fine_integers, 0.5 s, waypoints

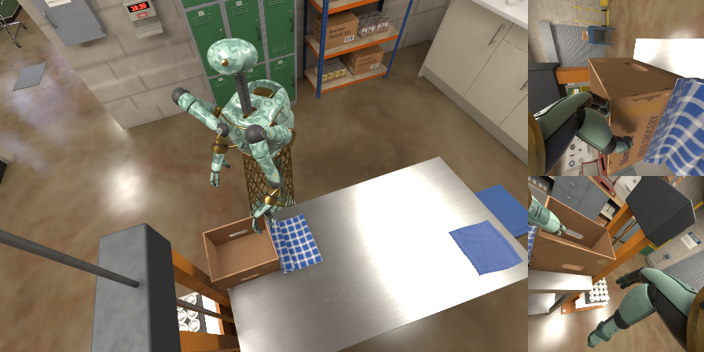R 328 12 259, 0 0 -100, 100 0 0, 81, tips 13 -10 103, 18 89 104, 3 90 105. L 426 256 150, 47 48 -74, -71 71 1, 35, tips 12 -16 104, 18 -63 105, 4 -63 105. Camera 722 527 1122, -44 -34 -83, -46 88 -11
32814,1178,25936,22215,22211,-37,8060,1258,-1032,10330,1784,8896,10429,337,8961,10529,42634,25570,15025,-9307,22572,3689,3466,1232,-1562,10397,1773,-6308,10520,355,-6268,10484

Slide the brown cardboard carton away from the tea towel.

32901,1212,25906,22219,22216,-67,8060,1258,-1031,10331,1784,8896,10429,337,8961,10529,42671,25686,15010,-9308,22577,3691,2276,1241,-2211,10398,1771,-5514,10523,358,-5646,10486
